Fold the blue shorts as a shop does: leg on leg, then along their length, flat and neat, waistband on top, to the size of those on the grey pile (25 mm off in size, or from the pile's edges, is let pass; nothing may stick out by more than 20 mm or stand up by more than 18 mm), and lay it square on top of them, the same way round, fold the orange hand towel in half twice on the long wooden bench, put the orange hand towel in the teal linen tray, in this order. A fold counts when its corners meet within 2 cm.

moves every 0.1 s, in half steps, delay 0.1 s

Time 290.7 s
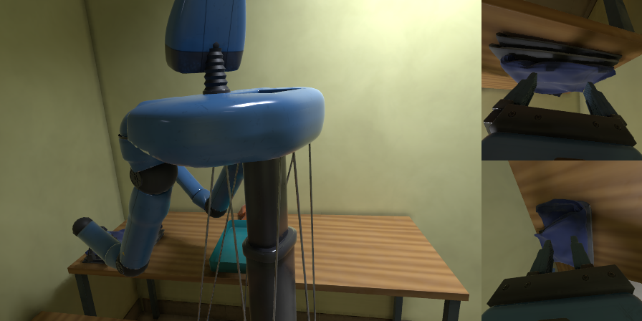C514 R384633599451587507585550481036e466622550 L344659547500574568401490510092e407623458

R475502509500502503500 L502500504
R466502511502504504500 L501498506
R457504512502506504500 L502500507498502499500
R450502515503508505500 L505500507
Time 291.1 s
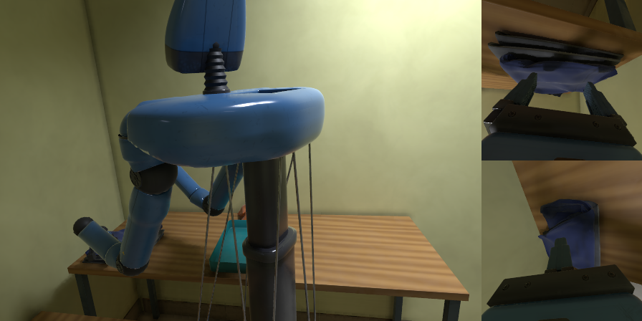C514 R377634601449586509584551480000e463620551 L345659548500574567401490510092e407623459

R449506513503508505500 L505500507500502497500
R447508512503508505500 L504500508
R449510513504508508500 L502500507498502499500
R450512515504508508500 L503500505498502499500
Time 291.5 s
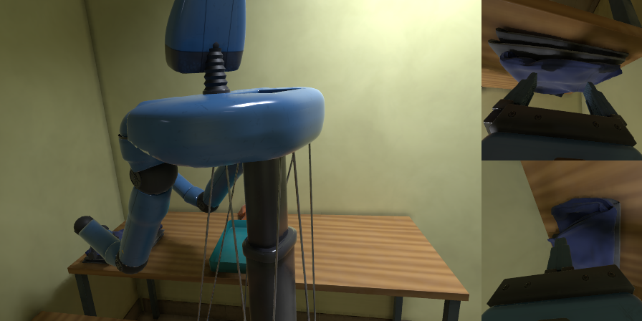C514 R365635604447584513580555476000e458616552 L346659550502574567401492512092e406622460

R455518513503508505500 L504500508498502499500
R455520513505508507500 L503500510498502499500
R456524514504510508500 L501500508498502499500
R457526512504510508500 L502500507500502497500
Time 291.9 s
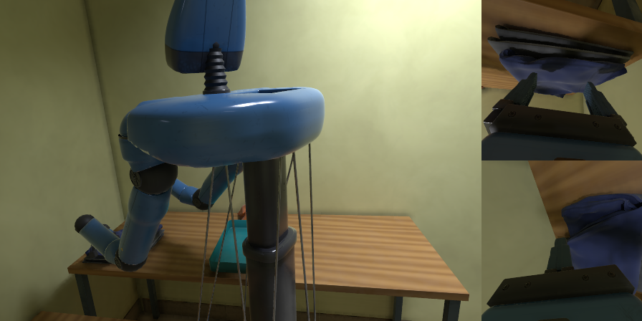C514 R355640607444581519576559473000e453613553 L346659552504575566401493514092e405621462

R461530510505512509500 L504500508500502497500
R467536510505512509500 L503500510498504499500
R471540508505512509500 L503500510497504498500
R477544507507512511500 L502500507498502496500
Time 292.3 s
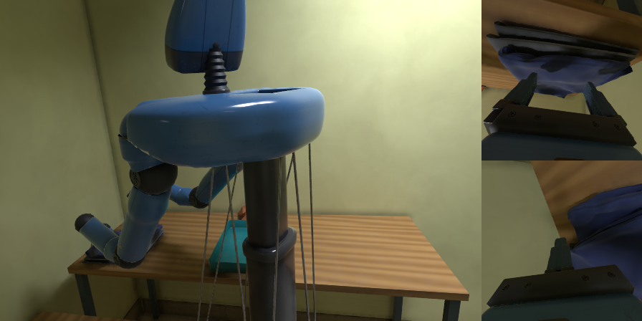C514 R348646609441577525570564469000e450611552 L347659553506575565401495516092e404619463

R488550506505510509500 L502510507498502496500
R496554502502508507500 L503520505498504496500
R501548498 L501526506500504497500
R502538497 L499532504500502497500
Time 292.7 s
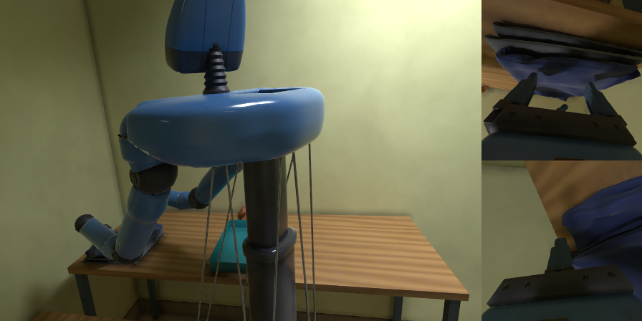C514 R344657610439572532564569466000e449611551 L347662555510576564402498518092e402617465

R501528498 L500526500
R500516497 L500514500
R500506497 L501506498500502500500
hold
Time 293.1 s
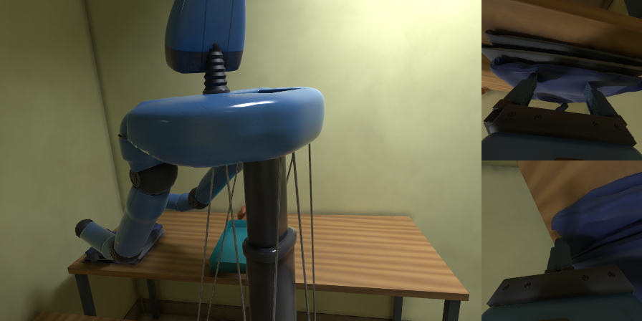C514 R344663610439572533563570466000e449611551 L347667556512576564402500519092e400616466

L500500500500500500500
hold
R502500501
R503502500
R503506500 L500502500
R504514501 L500504500
